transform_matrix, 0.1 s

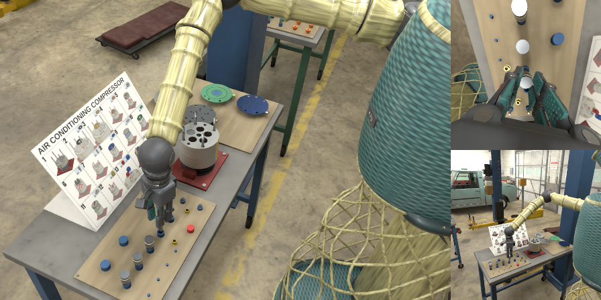R 711 100 89, 1 1 -100, 74 -67 0, 22. Camera 567 762 991, -2 -72 -69, -100 -4 7
matrix: 0.672 0.740 0.008 0.711 0.740 -0.672 0.008 0.100 0.011 0.000 -1.000 0.089; gripper: 0.022

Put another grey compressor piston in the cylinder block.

matrix: 0.672 0.740 0.006 0.705 0.740 -0.672 0.008 0.072 0.010 0.000 -1.000 0.127; gripper: 0.000
